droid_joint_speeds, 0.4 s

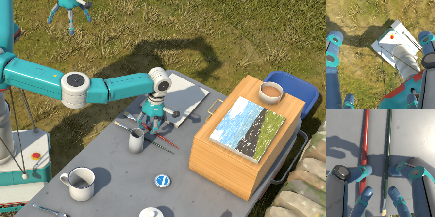R joints 80 51 -68 47 -96 94 8, 604 -421 55, -8 -10 -99, -99 -6 9, 37, tips 0 -26 123, 25 0 123, 0 25 123, -25 0 123. L joints 113 19 -57 87 -73 106 7, 350 -55 279, 0 0 -100, 0 -100 0, 126, tips 0 73 123, 73 0 123, 0 -73 123, -73 0 123. Torso joints 305. Camera 231 -1718 1521, 21 67 -71, 97 -21 10

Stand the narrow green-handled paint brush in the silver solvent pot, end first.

[-0.01, -0.01, 0.00, -0.01, 0.00, -0.02, 0.00, 0.70, 0.000, 0.000, 0.000, 0.000, 0.000, 0.000, 0.000, 0.000, 0.000, 0.000, 0.000, 0.000, 0.00, 0.00, 0.00, 0.00, 0.00, 0.00, 0.00, 0.00, 0.000, 0.000, 0.000, 0.000, 0.000, 0.000, 0.000, 0.000, 0.000, 0.000, 0.000, 0.000, 0.000]
